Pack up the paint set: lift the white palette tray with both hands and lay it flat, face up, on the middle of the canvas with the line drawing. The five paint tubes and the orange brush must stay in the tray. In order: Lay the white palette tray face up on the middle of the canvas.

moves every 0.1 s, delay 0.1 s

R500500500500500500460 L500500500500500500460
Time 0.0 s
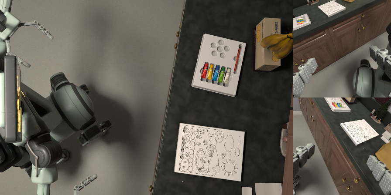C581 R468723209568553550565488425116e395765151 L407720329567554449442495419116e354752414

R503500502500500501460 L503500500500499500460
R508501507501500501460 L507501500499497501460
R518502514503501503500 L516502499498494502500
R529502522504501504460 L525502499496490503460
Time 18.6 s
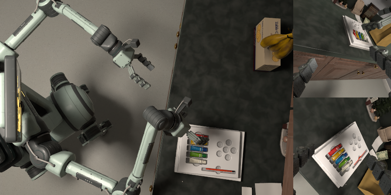C581 R545732261562578490547453425115e482736204 L506741310572544446486433427116e401749392

hold
hold
hold
hold
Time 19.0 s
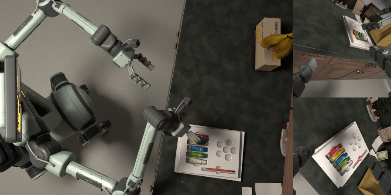C581 R545732261562578490547453425115e482736204 L506741310572544446486433427116e401749392

done
